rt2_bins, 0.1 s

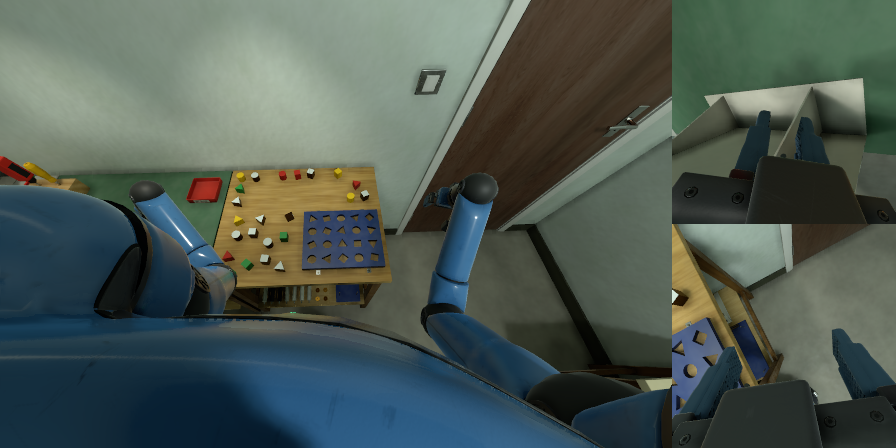R 586 -215 1030, 43 0 -90, 0 -100 0, 94. L 304 713 942, -11 44 -89, -22 -89 -41, 28. Base. Camera 95 17 1636, 48 13 -87, 25 -97 0

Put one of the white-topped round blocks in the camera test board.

0 128 128 128 128 128 128 0 128 128 128 128 128 128 178 128 129 129
